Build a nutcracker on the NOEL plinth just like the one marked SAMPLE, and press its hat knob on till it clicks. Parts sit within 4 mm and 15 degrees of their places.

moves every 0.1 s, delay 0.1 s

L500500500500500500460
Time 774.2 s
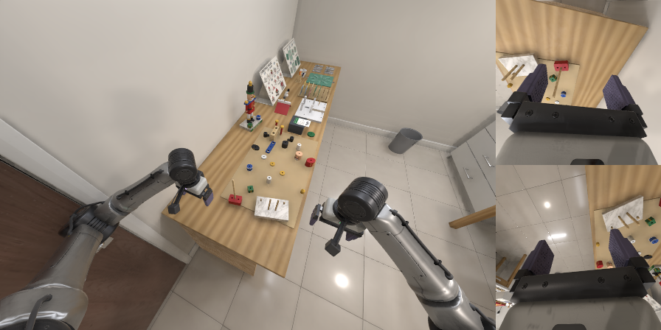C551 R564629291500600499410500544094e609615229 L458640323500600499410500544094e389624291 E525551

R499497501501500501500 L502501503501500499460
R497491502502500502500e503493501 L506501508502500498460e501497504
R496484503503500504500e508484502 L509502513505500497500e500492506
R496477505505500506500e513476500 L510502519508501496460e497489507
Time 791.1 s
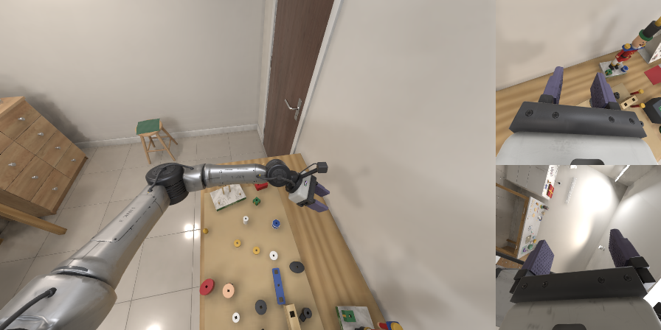C551 R519460134420521444515416448094e575496226 L562622312585542467464500407048e442604319 E525551

hold
L498503502501498501500
L495507505501497502500
L492512508501495504500
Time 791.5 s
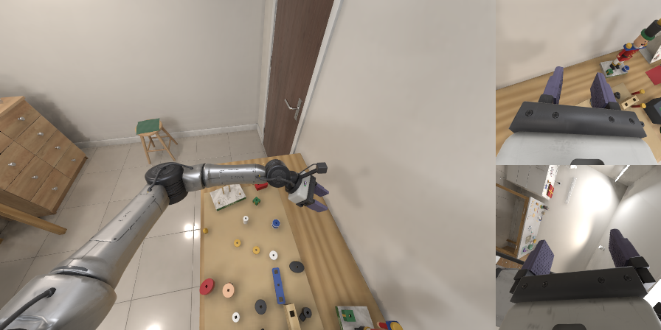C551 R519460134420521444515416448094e575496226 L562623313585543469466501406048e441603319 E525551

L490516510502492506500
L487520513502490507500
L484525516502488508500
L481529519502487510500
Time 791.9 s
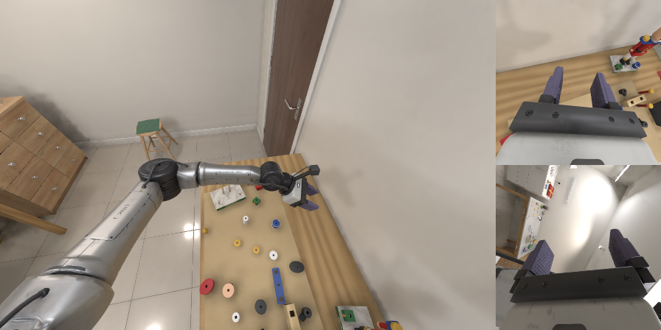C551 R519460134420521444515416448094e575496226 L556631318584551481478500402048e437600320 E525551

L479530520502486511500
L478530520501485511500
L479529520500485511500
L479529520499485511500
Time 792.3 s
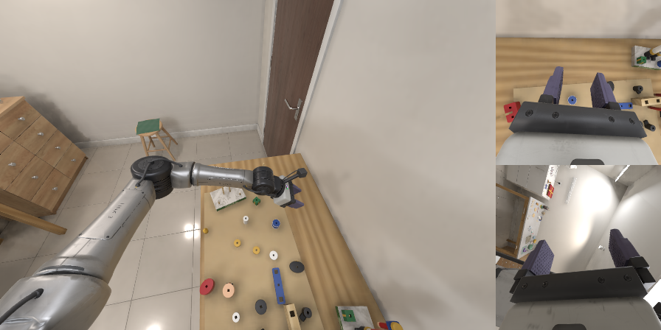C551 R519460134420521444515416448094e575496226 L547644326577564500499500400048e432598321 E525551

L479529519499485511500
L479530518499485511500
L480531519498485511500
L480531519497485511500e502506498
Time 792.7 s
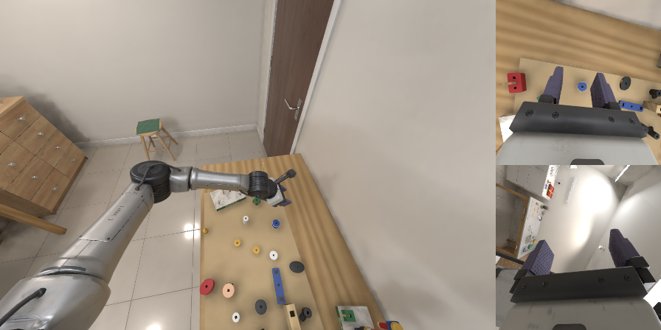C551 R519460134420521444515416448094e575496226 L539656334565575513519500402048e430602319 E525551

L480530518497486511500e503505498
L479529517496486510500e503506498
L478529516495485510500
L477528517495485510500
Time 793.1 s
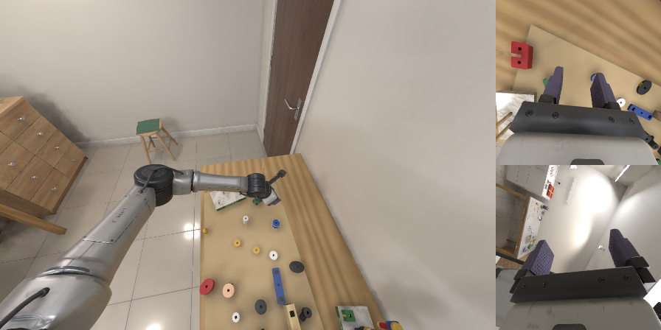C551 R519460134420521444515416448094e575496226 L529671343546586522543500410048e431605318 E525551

L478527517495486510500
L478527516495486509500
L480525515495487508500
L484520512495490506500
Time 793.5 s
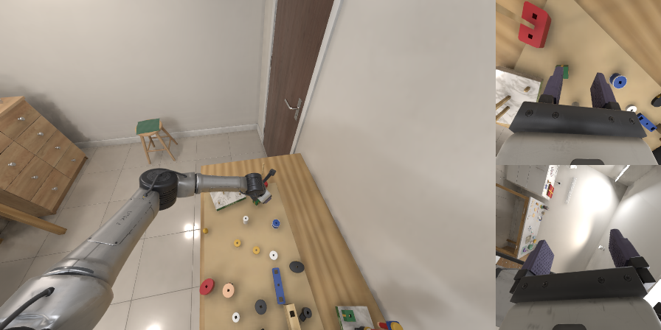C551 R519460134420521444515416448094e575496226 L519683350529593523562500421048e433609317 E525551

L488515508496492504500
L491511505498494503500
L495508504499496502500
L498504503499498501500
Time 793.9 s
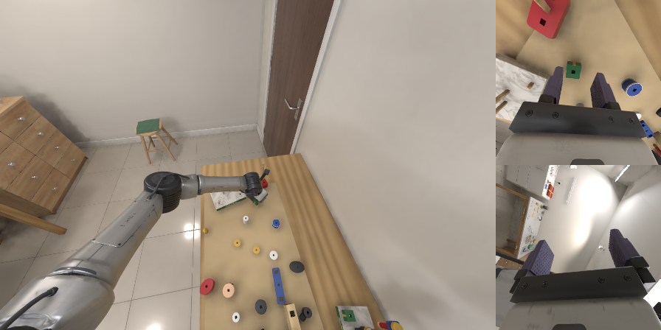C551 R519460134420521444515416448094e575496226 L514689353521596521570500429048e435611316 E525551

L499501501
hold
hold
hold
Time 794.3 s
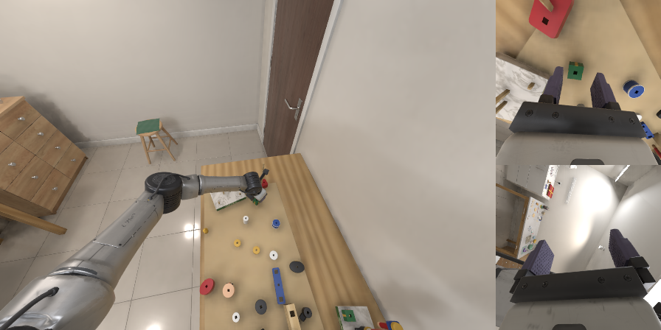C551 R519460134420521444515416448094e575496226 L513690354520596520571500429048e436612316 E525551

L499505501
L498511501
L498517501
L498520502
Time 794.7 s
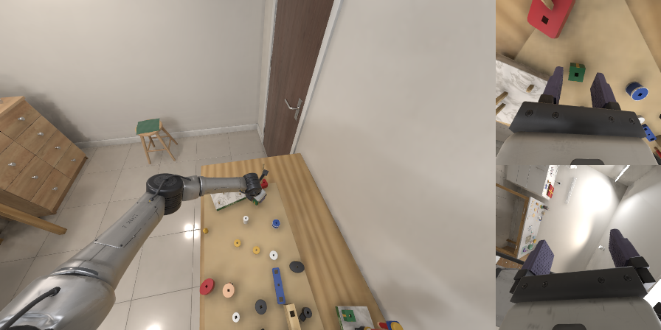C551 R519460134420521444515416448094e575496226 L513693354520596520571500429048e436613315 E525551

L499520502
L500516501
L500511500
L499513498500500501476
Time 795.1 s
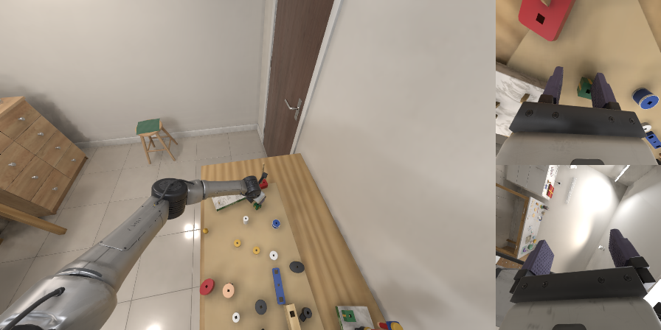C551 R519460134420521444515416448094e575496226 L513699355521596520571499429048e439616313 E525551

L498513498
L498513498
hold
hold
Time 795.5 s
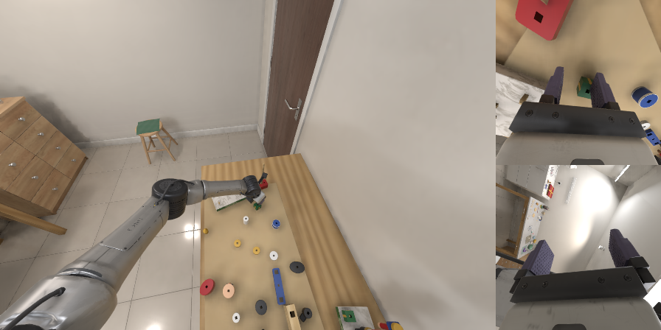C551 R519460134420521444515416448094e575496226 L513699354521596517570497429042e439616313 E525551

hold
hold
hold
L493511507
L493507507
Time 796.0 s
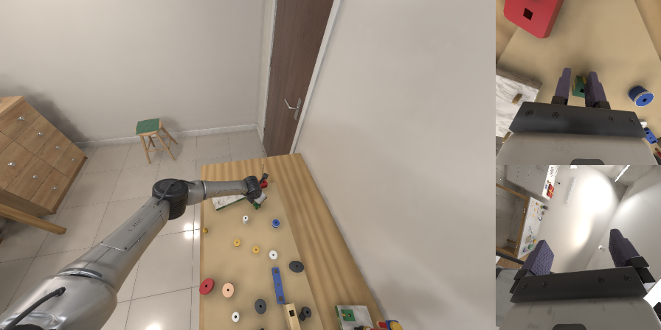C551 R519460134420521444515416448094e575496226 L514699353522596516570496429026e439616313 E525551

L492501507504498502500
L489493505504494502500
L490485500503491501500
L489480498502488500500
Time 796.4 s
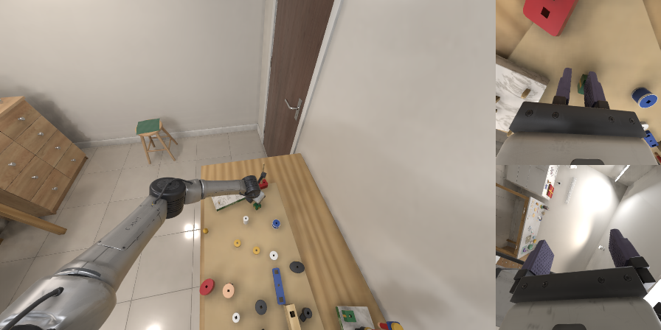C551 R519460134420521444515416448094e575496226 L511696354519596520574500433024e438616313 E525551

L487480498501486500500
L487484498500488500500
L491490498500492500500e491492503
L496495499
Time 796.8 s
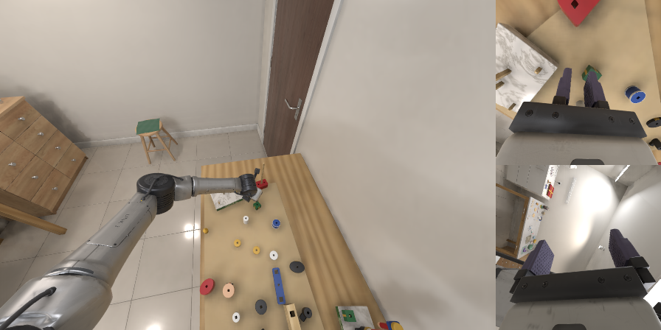C551 R519460134420521444515416448094e575496226 L506689353515596525585500447024e430612315 E525551

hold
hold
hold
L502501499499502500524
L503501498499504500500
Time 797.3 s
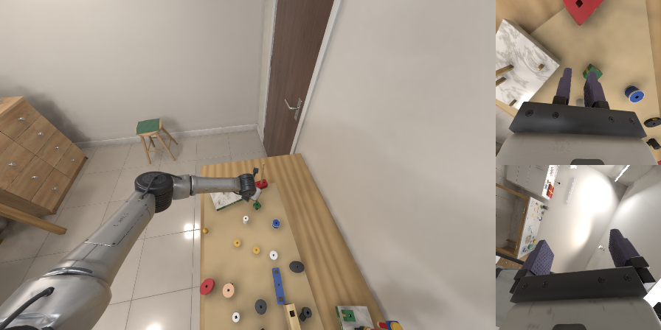C551 R519460134420521444515416448094e575496226 L505688353514596525586500449024e429611316 E525551

L504501497500507500500
L506501496500509500500
L509501495500512500500
L510501494500515500500
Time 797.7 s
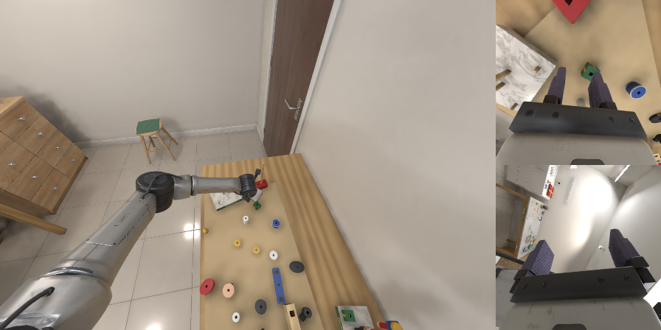C551 R519460134420521444515416448094e575496226 L507689352516596523582500442040e430611316 E525551

L509501494500516500500
L509502494500515500500
L509502495500513500500
L507501495500510500500
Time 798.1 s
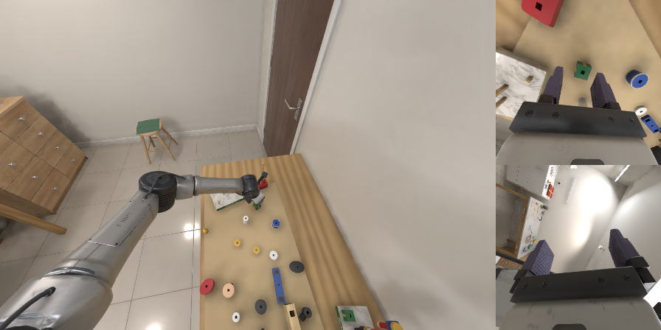C551 R519460134420521444515416448094e575496226 L511690349521596518565500424048e432611316 E525551

L505501497500507500500
L503501499500504500500
L502501500500502500500
hold
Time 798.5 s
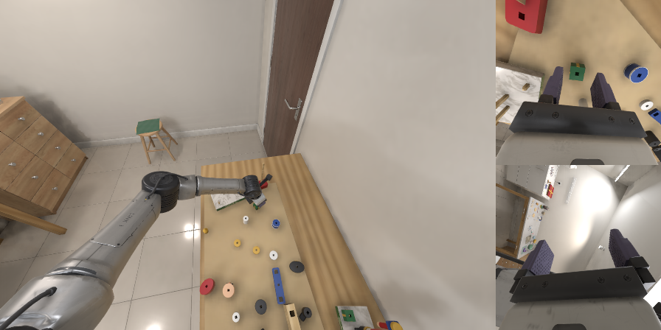C551 R519460134420521444515416448094e575496226 L514690348523596516556500417048e434611316 E525551

hold
hold
hold
L499505499500499500500
L498510499500498500500
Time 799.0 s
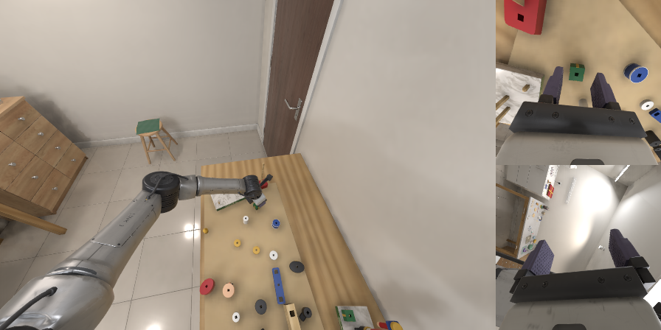C551 R519460134420521444515416448094e575496226 L514690348523596516555500417048e434611316 E525551

L498517499500498500500
L499521500500498500500
L501521500
L502517500
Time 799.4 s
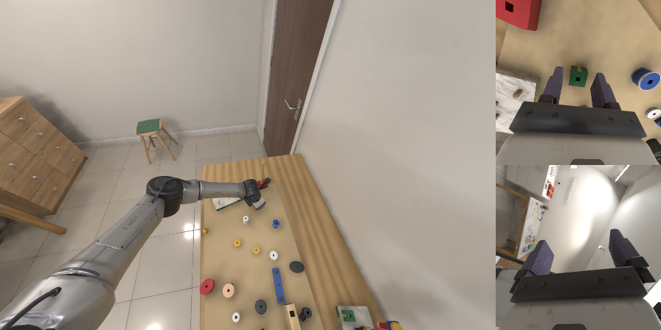C551 R519460134420521444515416448094e575496226 L513698348523596516558500418048e435615314 E525551

L501511500
L500506500
hold
L500501500
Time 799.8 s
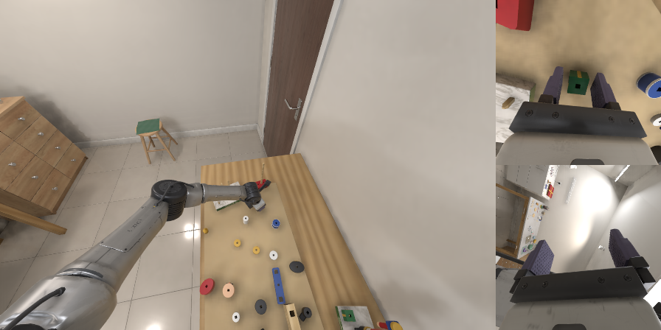C551 R519460134420521444515416448094e575496226 L514703348523596516558500418048e438618312 E525551

L500500500500500500476
hold
hold
hold
hold
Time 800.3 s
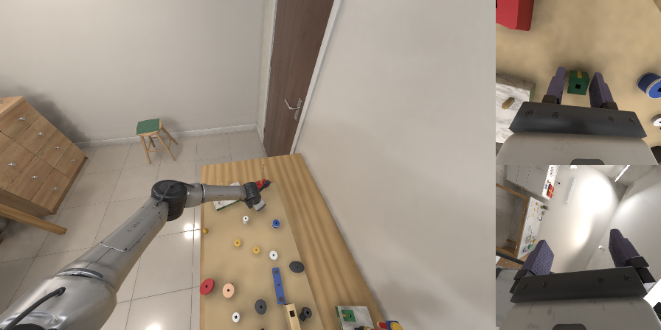C551 R519460134420521444515416448094e575496226 L514703348523596516558500418038e438618312 E525551

hold
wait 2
L500499500
L499494499
L496489499500499500500
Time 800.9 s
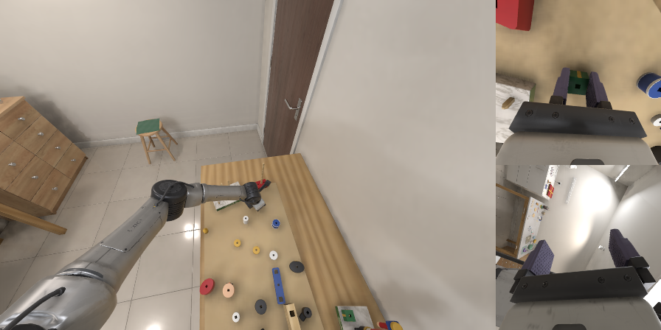C551 R519460134420521444515416448094e575496226 L514702348523596516558500418030e438618312 E525551

L492487499500495500500
L489488498500491500500
L486489497500488500500
L484491497500486500500
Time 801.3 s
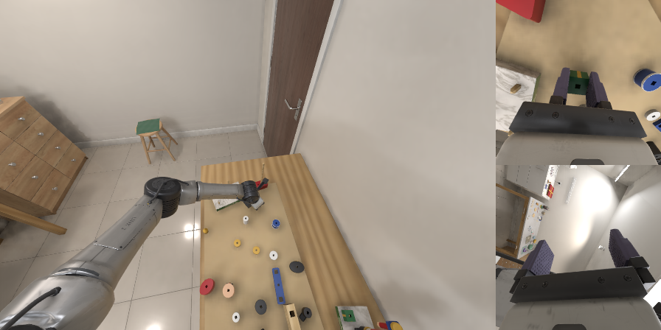C551 R519460134420521444515416448094e575496226 L510697347521596518563500423030e433615314 E525551

L486494497500488500500
L491497497500492500500
L496499499
L499500500500499500500
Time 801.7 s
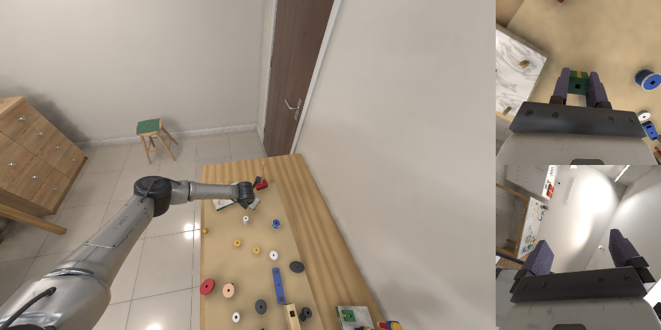C551 R519460134420521444515416448094e575496226 L505694346518596522576500435030e426614314 E525551

hold
hold
L496499499500497500500
L491498498500493500500e492497501
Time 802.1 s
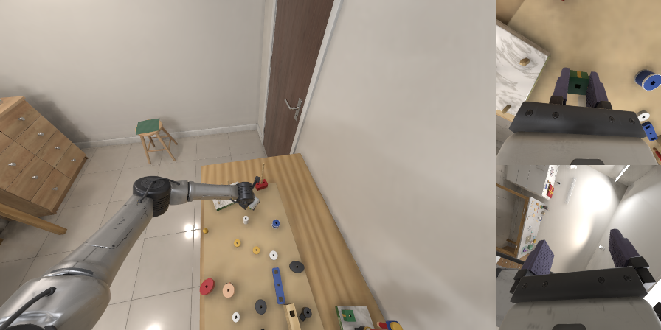C551 R519460134420521444515416448094e575496226 L504694346518596522577500436030e426614314 E525551

L486497497500489500500e489497501
L483496497500486500500
L480496496500484500500
L478496496500483500500
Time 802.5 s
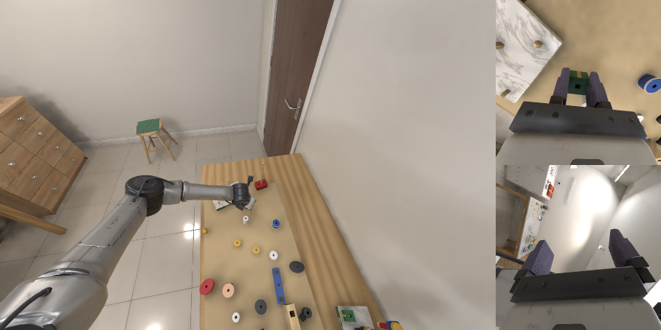C551 R519460134420521444515416448094e575496226 L499693344514596524586500448030e421613314 E525551

L477496496500482500500
L477496495500482500500
L478496496500483500500
L477497496500483500500
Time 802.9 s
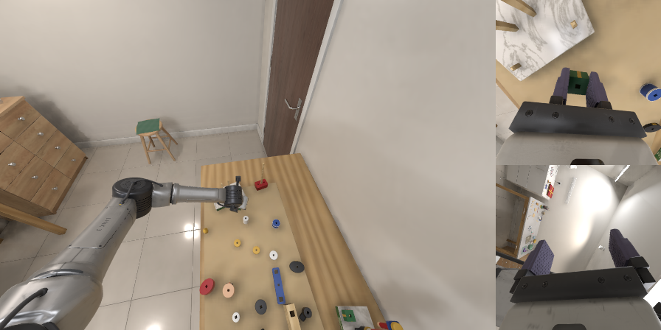C551 R519460134420521444515416448094e575496226 L488690342507596528597500476030e413613312 E525551

L477499496500482500500
L478498497500482500500
L477498499499483501500
L477497500499483501500e488496497
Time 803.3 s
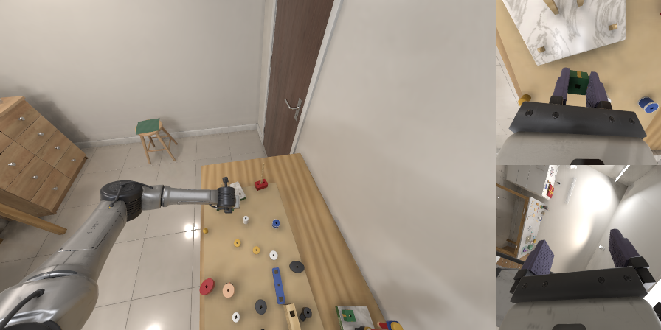C551 R519460134420521444515416448094e575496226 L478689341499596529600500503030e406613310 E525551

L477497502500482500500e488495497
L478497504500483500500
L481498506500485500500
L486498508500487500500
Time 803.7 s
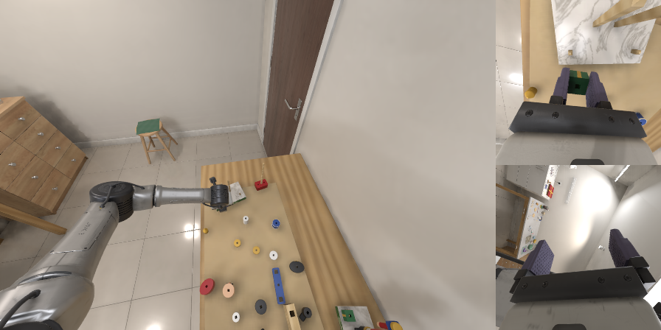C551 R519460134420521444515416448094e575496226 L468689342492596527596500529030e400612308 E525551

L491499508500490500500
L494500507500493500500
L497501505500496500500
L499500503
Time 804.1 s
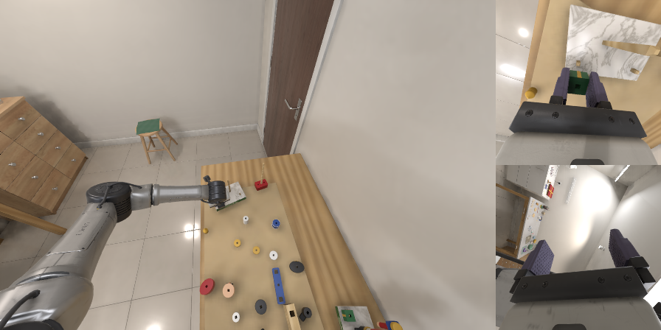C551 R519460134420521444515416448094e575496226 L465688345488596525591500542030e399612308 E525551

hold
L500499500
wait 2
L500500500500499500500
hold
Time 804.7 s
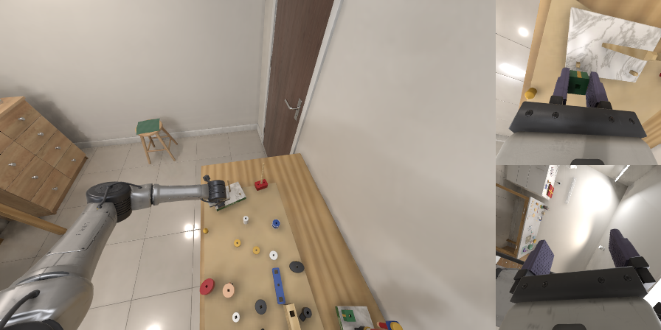C551 R519460134420521444515416448094e575496226 L465688346488596525591500542030e399612308 E525551

hold
L499500502
L497500505
L496499508
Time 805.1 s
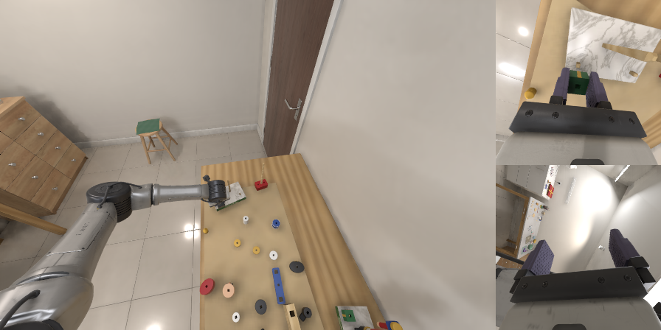C551 R519460134420521444515416448094e575496226 L464688346488596525590500543030e399612308 E525551

L496500509
L497502507
L498504503
L498504501
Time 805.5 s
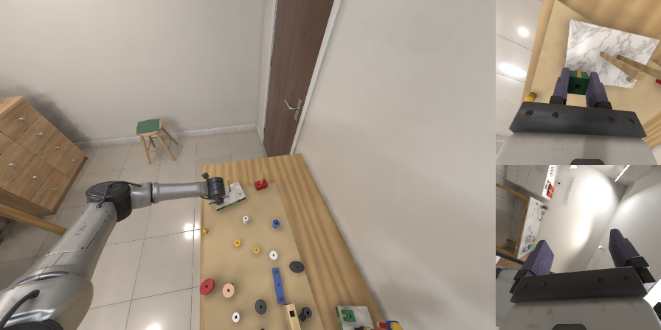C551 R519460134420521444515416448094e575496226 L463688349488596525590500543030e399612308 E525551

L499504501
L500505501
L500506500
L499506500
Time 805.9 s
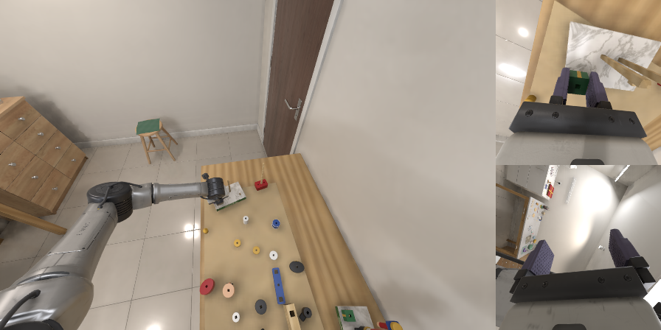C551 R519460134420521444515416448094e575496226 L462690350488596525590500543030e399612308 E525551

L499506500
hold
hold
L499500500
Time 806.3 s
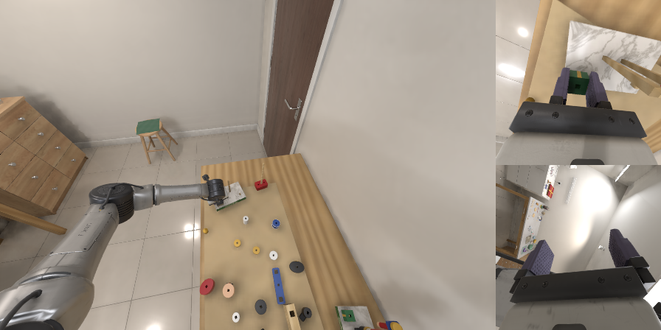C551 R519460134420521444515416448094e575496226 L462693350488596525590500543030e400613307 E525551

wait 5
L498500500
hold
hold
L498506500
L498512499
L498512499
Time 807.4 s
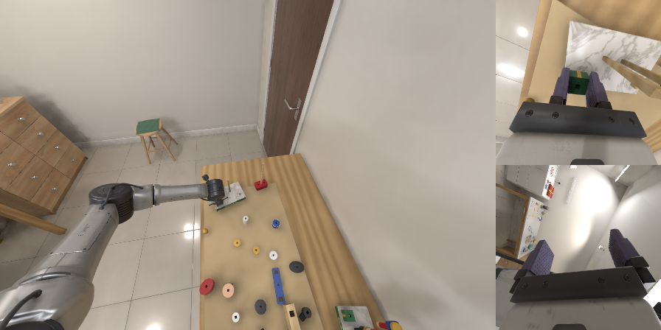C551 R519460134420521444515416448094e575496226 L462693350488596525590500543030e400614307 E525551

L498508499
hold
hold
L498503499500500501515
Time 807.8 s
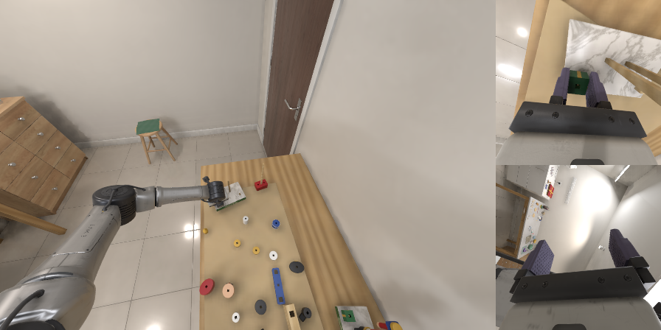C551 R519460134420521444515416448094e575496226 L462696350488596525590500543030e401615307 E525551

L498503499500500501508
hold
hold
L501500500
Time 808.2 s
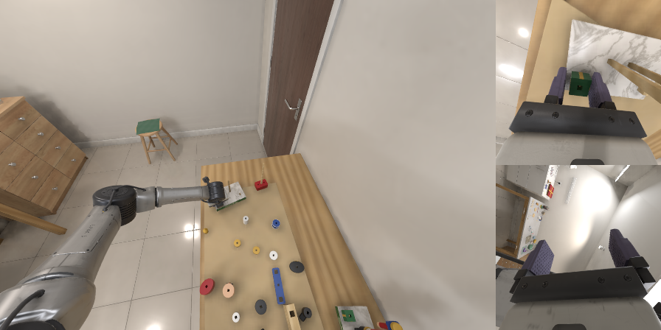C551 R519460134420521444515416448094e575496226 L461697350487596525590501543040e401615307 E525551

hold
L501496500
L501491500
L506485499
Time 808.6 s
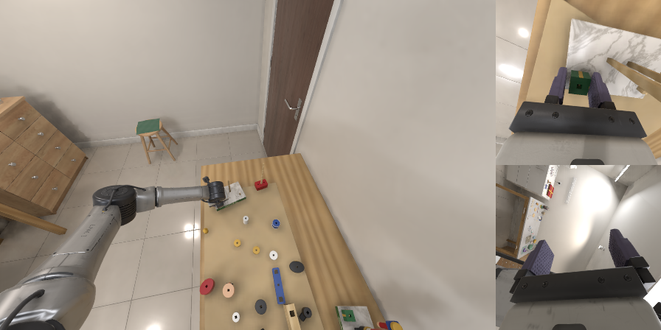C551 R519460134420521444515416448094e575496226 L462696350487596525590501543038e401615307 E525551

L513482497501500500500
L522483494502499500516e510496507
L532486490503498501500e520500508
L540490486504498502500e530506508
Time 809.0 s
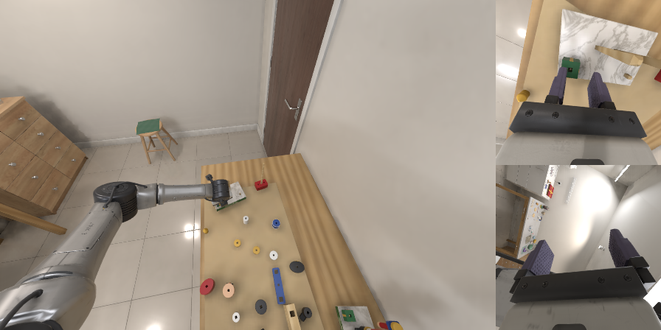C551 R519460134420521444515416448094e575496226 L469689348487595527590500544038e402613308 E525551

L545496483504497503500
L548500482504497503500
L549502483505497503500
L549503483505497503500
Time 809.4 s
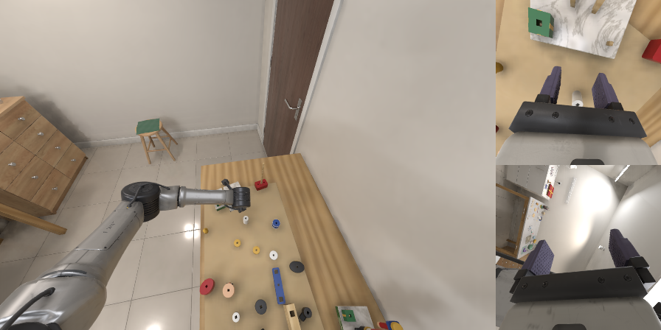C551 R519460134420521444515416448094e575496226 L489687341482593533588500548054e418617311 E525551

L548502482505497503500
L547502483505497502500
L547502484505497502500
L546502484504497503500e552502491
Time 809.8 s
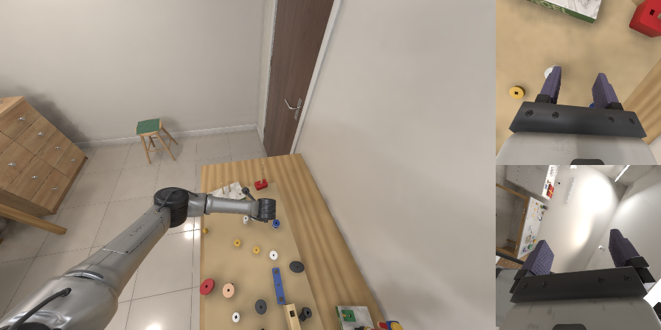C551 R519460134420521444515416448094e575496226 L510688333476589539585500552054e439623309 E525551

L543501485504497503500e552493493
L537500487504497502500e545493492
L530499489503498502500e537495490
L522500491502499501500e528494493
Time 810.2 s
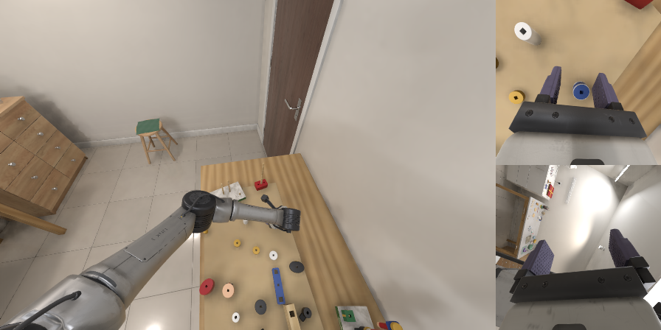C551 R519460134420521444515416448094e575496226 L528689327471586543583500556054e461622305 E525551

L515499495e518493497
L507500498501500501500e510496498
L502500499
L501501498500500500500
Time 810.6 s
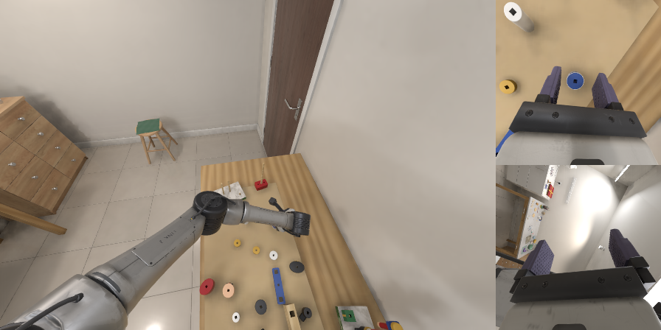C551 R519460134420521444515416448094e575496226 L533688325469584544583501556054e470620303 E525551

hold
L500500500
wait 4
L501500500
hold
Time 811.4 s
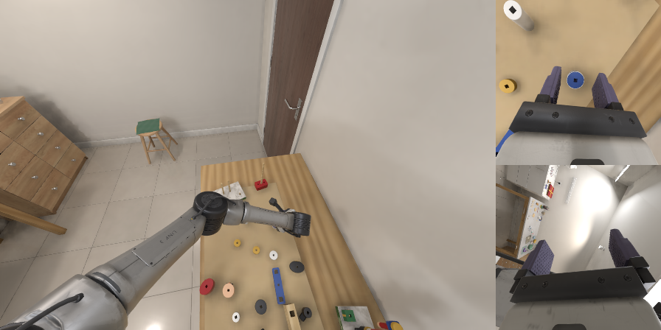C551 R519460134420521444515416448094e575496226 L533688325469584544583500556054e471620303 E525551

hold
hold
L499505501500499500500
L498511501500498500500
L497517500
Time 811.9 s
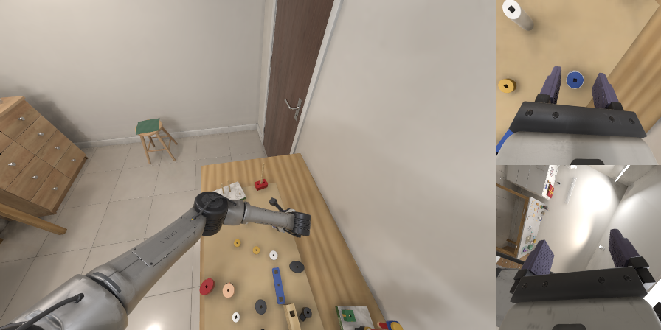C551 R519460134420521444515416448094e575496226 L533689325469584544582500557054e471620302 E525551

L497520501500499500500
L498520500
L500517499
L501511499
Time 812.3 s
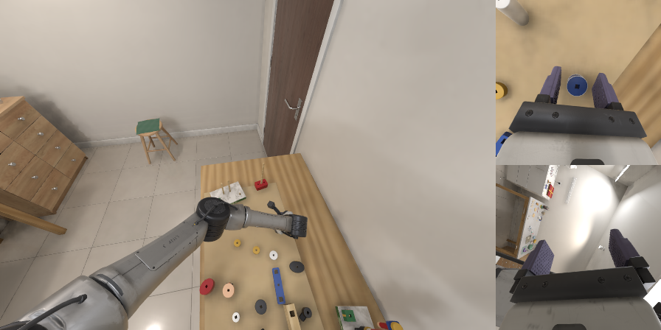C551 R519460134420521444515416448094e575496226 L532697325468584543581501559054e473623299 E525551

L500506499
L500502500
hold
L500500500500500500476
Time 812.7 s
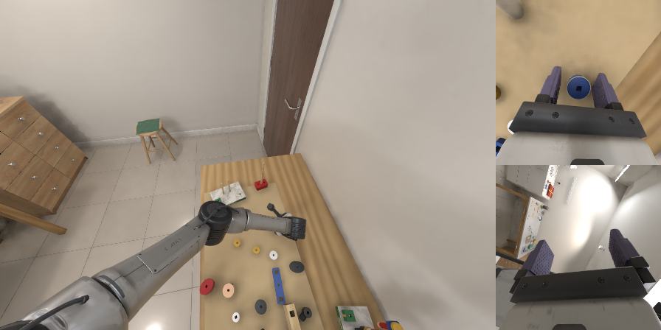C551 R519460134420521444515416448094e575496226 L532701325468584543581500558054e474625297 E525551

hold
L500500500
hold
hold
hold
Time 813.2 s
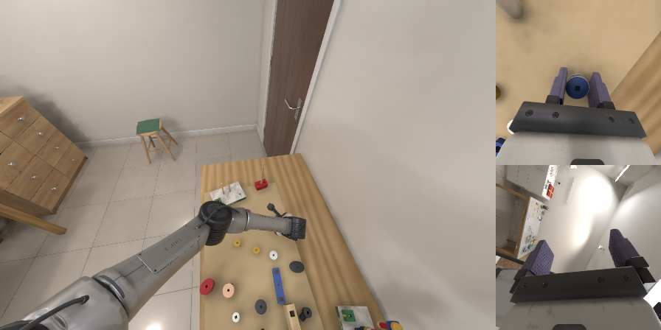C551 R519460134420521444515416448094e575496226 L532701325468584543581501558035e474625297 E525551

L500499500
L499494501
L497489502
L490485507500501500500
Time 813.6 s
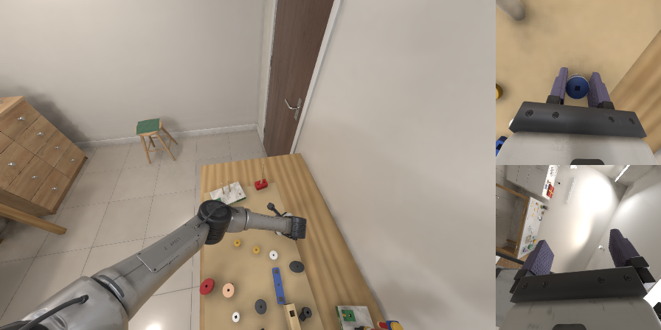C551 R519460134420521444515416448094e575496226 L532699325468584543581500558035e473624298 E525551

L484483512500502500500
L483486513500502500500
L486491511
L493497505500501500500
